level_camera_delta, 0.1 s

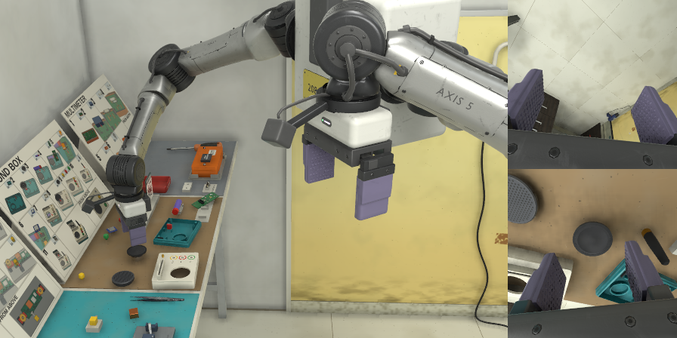R -319 771 1282, 0 100 0, -46 0 89, 64. L 98 316 619, 0 100 0, -46 0 89, 94. Base. Camera 847, -1 42 91, 100 2 0

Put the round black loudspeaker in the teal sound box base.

R501521502500500500500 L500500500 B500500500
